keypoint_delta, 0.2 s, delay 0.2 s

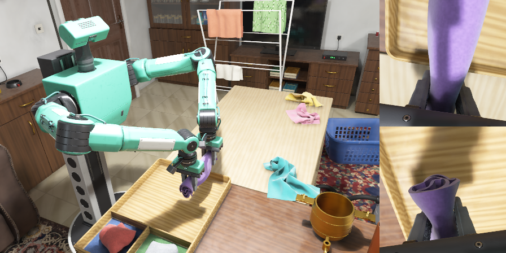R -51 780 877, 0 100 0, -89 0 46, 29. L 32 782 1034, 0 100 0, -89 0 47, 31. Base. Camera 1668, -3 51 86, 100 7 0

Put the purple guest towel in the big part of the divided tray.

R488506427495501502503501497 L490505426504499497496499501 B500500500
